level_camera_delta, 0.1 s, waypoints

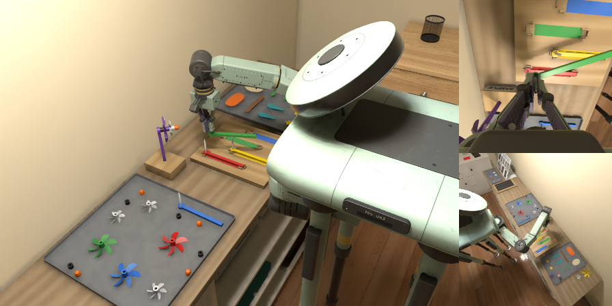R -118 891 1191, 2 100 3, 88 0 -47, 5. Base. Camera 1041, -3 65 76, 100 5 0

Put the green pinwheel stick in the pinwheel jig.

R516505548501515500496 B500500500
